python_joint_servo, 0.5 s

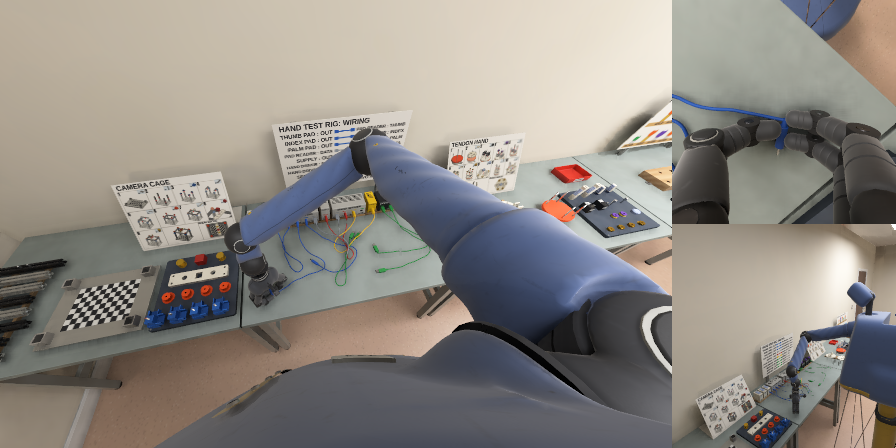R joints 76 1 -116 102 -67 -19 68, 503 164 2, 0 0 -100, -53 85 0, 4, tips 0 -15 158, 15 11 159, -15 11 160. Torso joints 869. Base. Head -12 52. Camera 131 -18 877, 60 -13 -79, -21 -98 0
arm.servo_j([1.330, 0.023, -2.018, 1.778, -1.174, -0.331, 1.181])
arm.gripper.move(0.004)
arm.move_thumb(0.000, -0.015, 0.158)
arm.move_index(0.015, 0.011, 0.159)
arm.move_middle(-0.015, 0.011, 0.160)
torso.move(0.869)
base.move(0.000, 0.000, 0.000)
head.move(-0.208, 0.907)

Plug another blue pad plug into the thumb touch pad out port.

arm.servo_j([1.334, 0.023, -2.014, 1.782, -1.179, -0.328, 1.185])
arm.gripper.move(0.000)
arm.move_thumb(0.000, -0.008, 0.155)
arm.move_index(0.015, 0.006, 0.157)
arm.move_middle(-0.015, 0.006, 0.157)
